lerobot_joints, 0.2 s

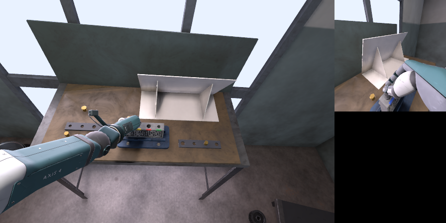R joints 28 24 112 -10 57, 637 -261 1016, 64 24 -73, 35 -94 0, 0, tips 16 38 124, 16 55 126, 7 45 62. Torso joints 610. Base. Camera 230 -362 1638, 59 -8 -80, -1 -100 9
{"j1.pos": 27.6, "j2.pos": 24.1, "j3.pos": 111.9, "j4.pos": -10.2, "j5.pos": 57.0, "grip.pos": 0, "thumb_x.pos": 15.5, "thumb_y.pos": 38.5, "thumb_z.pos": 124.4, "index_x.pos": 16.0, "index_y.pos": 55.3, "index_z.pos": 125.8, "middle_x.pos": 6.6, "middle_y.pos": 45.4, "middle_z.pos": 62.5, "t1.pos": 610.4, "forward.pos": 0.0, "left.pos": 0.0, "turn_left.pos": 0.0}

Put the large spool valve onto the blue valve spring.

{"j1.pos": 27.6, "j2.pos": 24.4, "j3.pos": 112.1, "j4.pos": -10.6, "j5.pos": 57.0, "grip.pos": 0, "thumb_x.pos": 17.1, "thumb_y.pos": 48.4, "thumb_z.pos": 121.3, "index_x.pos": 17.1, "index_y.pos": 45.5, "index_z.pos": 122.5, "middle_x.pos": 6.6, "middle_y.pos": 45.3, "middle_z.pos": 62.3, "t1.pos": 610.3, "forward.pos": 0.0, "left.pos": 0.0, "turn_left.pos": 0.0}
